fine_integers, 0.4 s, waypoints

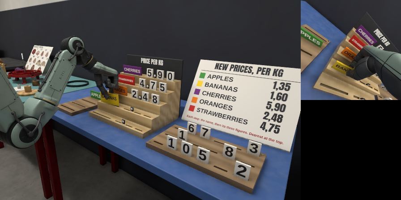R 540 181 106, 11 -8 -99, 99 14 10, 0, tips 19 46 149, 22 66 151, 8 53 78, -14 50 69. Base. Camera 189 -633 369, 56 77 -31, 81 -58 2
54030,18095,10627,19760,22669,184,0,1912,4625,14921,2176,6638,15073,831,5285,7845,-1361,5009,6950,0,0,0

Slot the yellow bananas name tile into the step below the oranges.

53993,17861,9555,19911,23278,714,0,2045,5472,14686,2299,5746,14791,831,5283,7829,-1358,5012,6941,-65,0,-3
